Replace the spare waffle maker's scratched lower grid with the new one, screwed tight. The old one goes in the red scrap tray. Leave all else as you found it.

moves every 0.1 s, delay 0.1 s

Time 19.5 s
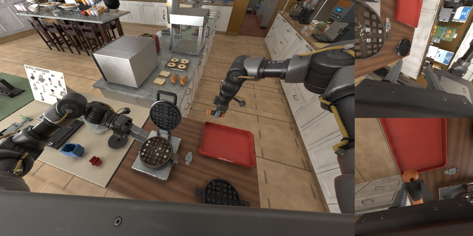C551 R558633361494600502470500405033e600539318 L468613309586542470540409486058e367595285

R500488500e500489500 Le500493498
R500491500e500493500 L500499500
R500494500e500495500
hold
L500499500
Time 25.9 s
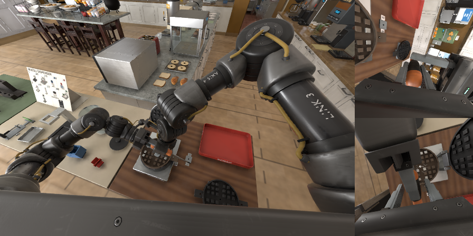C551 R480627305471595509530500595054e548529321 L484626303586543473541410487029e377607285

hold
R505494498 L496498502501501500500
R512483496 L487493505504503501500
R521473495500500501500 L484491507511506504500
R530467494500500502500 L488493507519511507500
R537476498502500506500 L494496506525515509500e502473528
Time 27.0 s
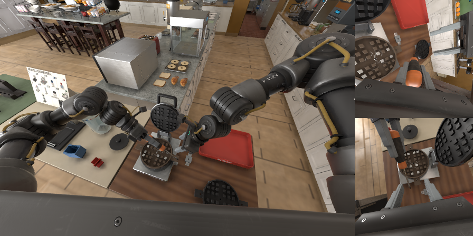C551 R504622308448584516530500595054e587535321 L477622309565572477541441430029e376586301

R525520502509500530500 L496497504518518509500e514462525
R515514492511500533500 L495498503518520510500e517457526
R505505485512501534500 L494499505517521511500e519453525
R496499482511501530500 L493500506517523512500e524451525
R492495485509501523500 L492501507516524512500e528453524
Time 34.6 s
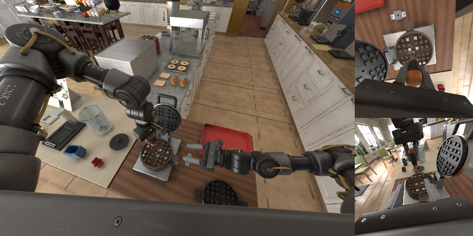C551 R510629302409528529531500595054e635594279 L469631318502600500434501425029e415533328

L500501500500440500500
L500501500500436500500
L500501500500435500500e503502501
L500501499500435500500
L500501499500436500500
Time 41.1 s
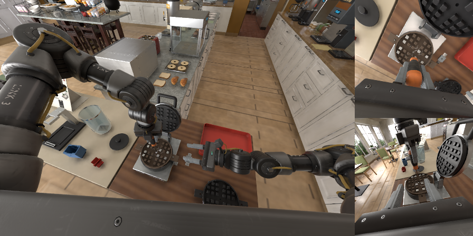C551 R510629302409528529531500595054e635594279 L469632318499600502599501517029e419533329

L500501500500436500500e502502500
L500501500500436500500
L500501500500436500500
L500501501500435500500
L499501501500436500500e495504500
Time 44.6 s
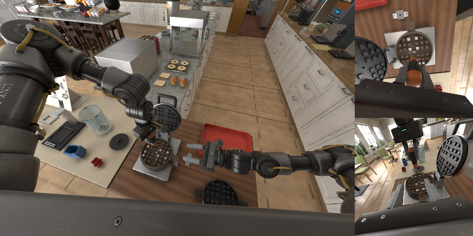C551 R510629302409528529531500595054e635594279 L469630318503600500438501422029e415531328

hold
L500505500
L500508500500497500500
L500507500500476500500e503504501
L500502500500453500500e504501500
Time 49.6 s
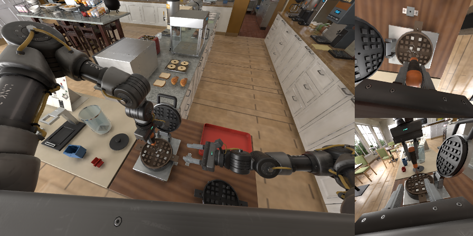C551 R510629302409528529531500595054e635594279 L469630318502600500453501412029e415532328

L500508500500513500500
L500507500500479500500
L500503500500453500500
L500501499500439500500e501501501
L500501499500435500500
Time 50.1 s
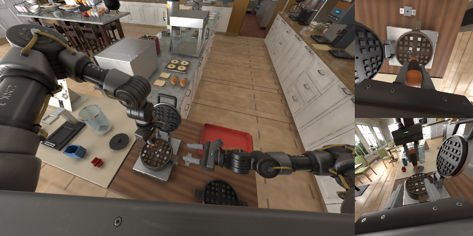C551 R510628302409528529531500595054e635594279 L469631318502600500467501406029e415533328

L500501499500436500500
L500501500500436500500
L500501500500435500500e504501501
L500501500500435500500
L500501500500435500500
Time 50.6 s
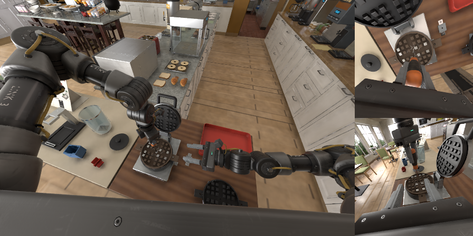C551 R510629302409528529531500595054e635594279 L469632318501600502569501427029e416534329

L500501500500435500500e503501501
L500501500500436500500
L500501500500436500500
L500501500500435500500
L500501500500436500500e501501501
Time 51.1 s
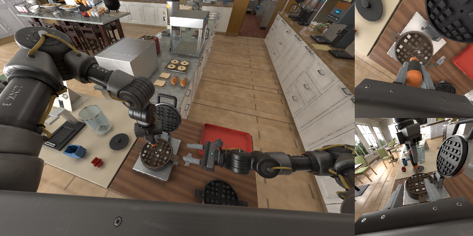C551 R510629302409528529531500595054e635594279 L469631318498600502596501528029e418534329

L500501500500436500500
L500501501500435500500
L500501501500435500500
L500501501500435500500e496503500
L499501500500436500500
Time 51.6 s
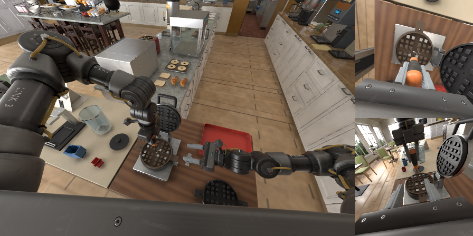C551 R510629302409528529531500595054e634594279 L469632318498600500531501595029e418536329

L499501500500436500500
L499501500500436500500e496504499
L499501500500440500500
L499501500500460500500
L499501500500482500500
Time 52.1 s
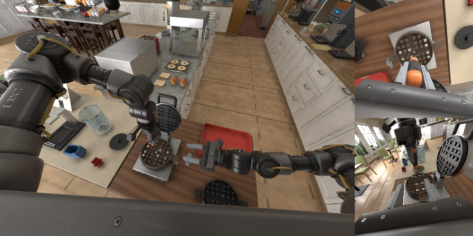C551 R510629302409528529531500595054e635594279 L469631318499600498425501566029e416537329

hold
hold
L500501500
L500500500
L500496500
L500492500500504500500
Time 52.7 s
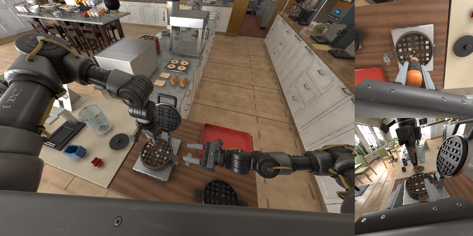C551 R510628302409528529531500595054e635594279 L469631318500600498420501560029e415538329

L500492500500525500500
L500496500500547500500
L500499500500561500500e506495500
L500500500500564500500
L500500500500565500500
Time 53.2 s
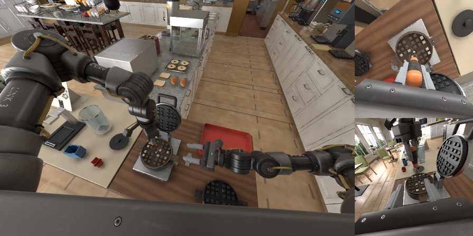C551 R510628302409528529531500595054e635594279 L469629318499600498451501587029e416535329

L500500499500563500500e505496500
L500500499500564500500
L500499499500565500500
L500499499500564500500e501497500
L500500500501564500500
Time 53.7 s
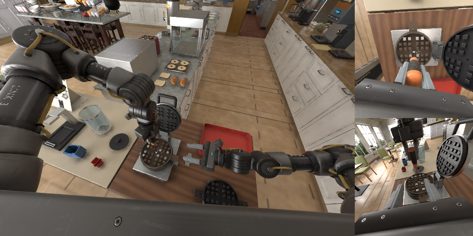C551 R510629302409528529531500595054e635594279 L469629318498600500564501577029e418534329

L500500500501564500500
L500500499500564500500e498497499
L500499499500564500500
L499499500500565500500
L500500500500565500500e495499499
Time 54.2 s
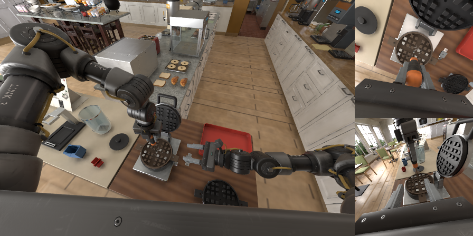C551 R510629302409528529531500595054e635594279 L469629318499600503598501480029e418532328

L499500500500564500500
L499500500500564500500
L499499500500565500500e497498498
L500500500500565500500
L500500500500565500500
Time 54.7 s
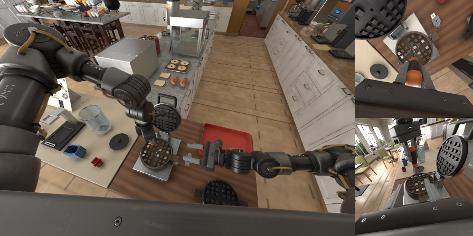C551 R510629302409528529531500595054e635594279 L469629318502600502527501404029e415532328

L500500500500564500500
L500500500500560500500e502497499
L499504500500540500500
L500507500500514501500
L500507500500479500500
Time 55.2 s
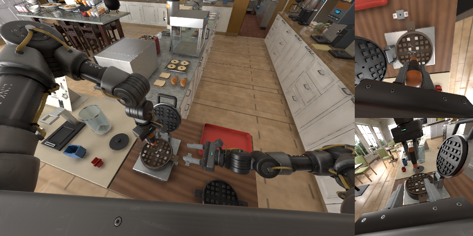C551 R510629302409528529531500595054e635594279 L469629318503600500438501421029e415532328

L500503500500454500500
L500501500500439500500
L500501499500436500500
L500501499500436500500e504500501
L500501500500436500500
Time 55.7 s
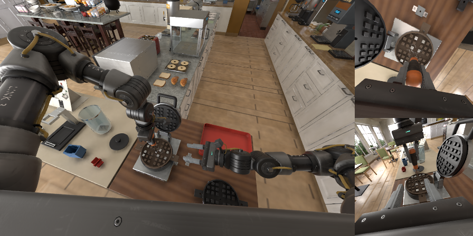C551 R510629302409528529531500595054e635594279 L469631318502600501499501400029e415534328

L500501500500436500500
L501501500500435500500
L500501500500435500500e505501501
L500501500500435500500
L500501500500435500500
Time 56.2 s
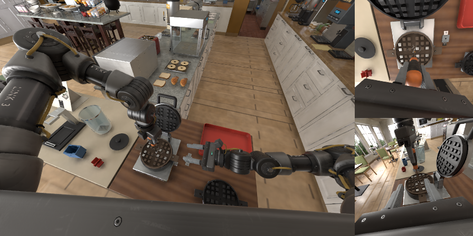C551 R510629302409528529531500595054e635594279 L469631318500600502588501453029e417535329

L500501500500436500500
L500501500500436500500e504501500
L500501501500436500500
L500501501500435500500
L500501501500435500500
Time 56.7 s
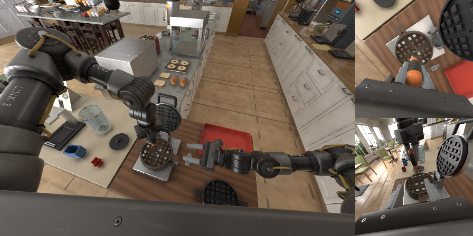C551 R510628302409528529531500595054e635594279 L470631318498600501583501556029e418535329

L500501500501435500500e498503501
L500501500501435500500
L499501500500435500500
L499501501500435500500e496504499
L499501501500436500500
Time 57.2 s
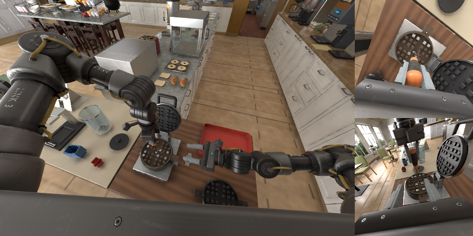C551 R510629302409528529531500595054e635594279 L470631318498600499498501600029e417537329

L499500501500440500500
L499496500500460500500e496496499
L499492500500486500500e501484498
L500492500501521500500e507479498
L501496499500547500500e508486499
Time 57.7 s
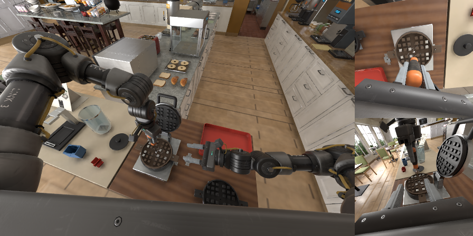C551 R510629302409528529531500595054e635594278 L469630318500600498422501562029e415536328

L501499499500561500500e506493500
L501500500500563500500
L500500500500563500500
L499500500500564500500e504496500
L500499499500564500500
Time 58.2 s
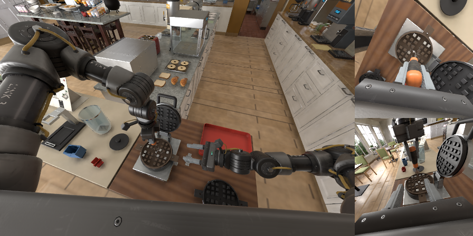C551 R510629302409528529531500595054e635594278 L470629318498600499503501600029e418532328

L500499499501564500500
L500499499501565500500e503496499
L500500500500565500500
L500500500500564500500
L499500499500563500500
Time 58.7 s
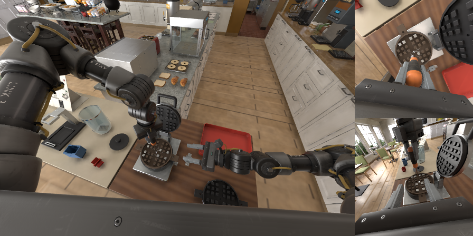C551 R510629302409528529531500595054e635594279 L469629318498600502590501543029e419530328

L499500499500564500500
L499500499500565500500
L500499500500564500500
L500499500500564500500
L500499500500565500500
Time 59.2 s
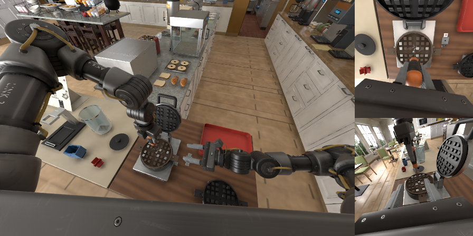C551 R510629302409528529531500595054e635594279 L469629318500600502586501449029e417531328

L499500500500564500500e495499499
L499500500500563500500
L500500501500564500500
L500500500500564500500e499497499
L500499500500561500500
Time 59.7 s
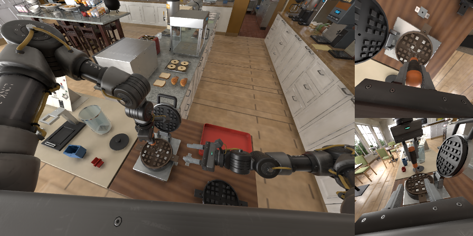C551 R510629302409528529531500595054e635594279 L469629318502600501484501401029e415531328

L500499500500541500500
hold
L500500500500503500500
hold
hold
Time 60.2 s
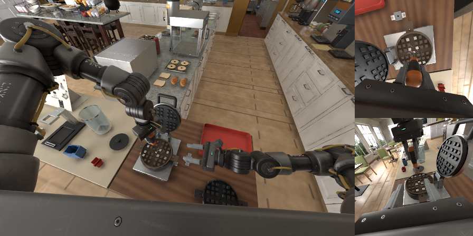C551 R510629302409528529531500595054e635594279 L469629318502600500433501426029e415530327

L500504500
L500508500500497500500
L500507499500478500500
L500503500500456500500
L500501500500443500500e502501500
